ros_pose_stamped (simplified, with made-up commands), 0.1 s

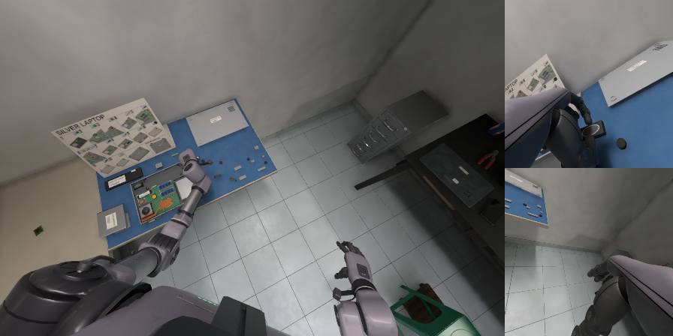R 230 -330 976, 0 0 -100, 100 0 0, 96, tips 15 -12 123, 26 105 124, 5 106 125, -16 106 122, -40 102 103. L 473 443 864, 19 18 -97, -58 -78 -25, 9, tips 15 -29 109, 22 -60 110, 5 -45 63, -12 -43 56, -28 -40 51. Base. Head 19 69. Camera 213 18 1709, 34 12 -93, 32 -95 0
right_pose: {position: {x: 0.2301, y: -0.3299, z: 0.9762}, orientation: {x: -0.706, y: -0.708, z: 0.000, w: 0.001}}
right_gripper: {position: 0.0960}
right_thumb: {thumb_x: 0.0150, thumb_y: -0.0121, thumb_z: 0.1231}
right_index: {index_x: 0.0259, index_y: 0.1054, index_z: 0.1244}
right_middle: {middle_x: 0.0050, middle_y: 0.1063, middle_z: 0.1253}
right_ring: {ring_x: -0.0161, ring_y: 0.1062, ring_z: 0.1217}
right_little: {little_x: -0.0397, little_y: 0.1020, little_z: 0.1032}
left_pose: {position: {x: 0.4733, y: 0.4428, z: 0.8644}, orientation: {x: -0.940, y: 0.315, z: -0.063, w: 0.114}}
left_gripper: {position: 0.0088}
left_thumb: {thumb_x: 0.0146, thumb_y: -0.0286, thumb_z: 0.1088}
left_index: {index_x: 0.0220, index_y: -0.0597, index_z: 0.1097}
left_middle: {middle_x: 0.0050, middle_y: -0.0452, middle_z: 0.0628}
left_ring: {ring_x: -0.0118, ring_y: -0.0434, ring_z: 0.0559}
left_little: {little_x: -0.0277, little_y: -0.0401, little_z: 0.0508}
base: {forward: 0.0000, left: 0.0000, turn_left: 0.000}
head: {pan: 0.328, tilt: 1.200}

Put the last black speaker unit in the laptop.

right_pose: {position: {x: 0.2304, y: -0.3300, z: 0.9763}, orientation: {x: -0.706, y: -0.708, z: 0.000, w: 0.000}}
left_pose: {position: {x: 0.4441, y: 0.4884, z: 0.8598}, orientation: {x: -0.946, y: 0.280, z: -0.081, w: 0.144}}
left_gripper: {position: 0.0000}
left_thumb: {thumb_x: 0.0159, thumb_y: -0.0362, thumb_z: 0.1062}
left_index: {index_x: 0.0220, index_y: -0.0519, index_z: 0.1052}
left_middle: {middle_x: 0.0050, middle_y: -0.0452, middle_z: 0.0627}
left_ring: {ring_x: -0.0117, ring_y: -0.0435, ring_z: 0.0558}
left_little: {little_x: -0.0277, little_y: -0.0401, little_z: 0.0507}
base: {forward: 0.0000, left: -0.0001, turn_left: 0.000}
